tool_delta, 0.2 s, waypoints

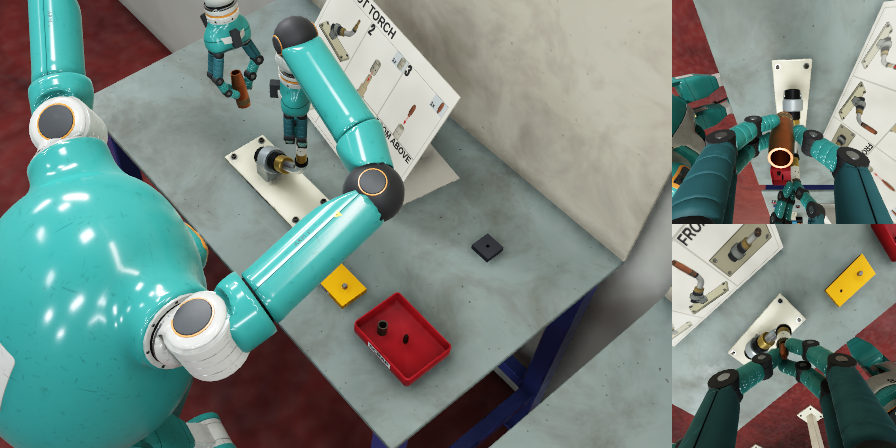R -45 1215 1074, 0 100 -1, -6 -1 -100, 0, tips 0 -9 145, 12 9 147, -12 0 143. L -158 1206 1189, 15 97 -21, 82 0 57, 13, tips 0 16 145, 12 -12 146, -12 -16 146. Base. Camera 2233, 2 81 58, 100 -2 0

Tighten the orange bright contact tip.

R500500500501501517500t500511495i500489495m500498499 L500500500500500500487t500471484i500521490m500531483
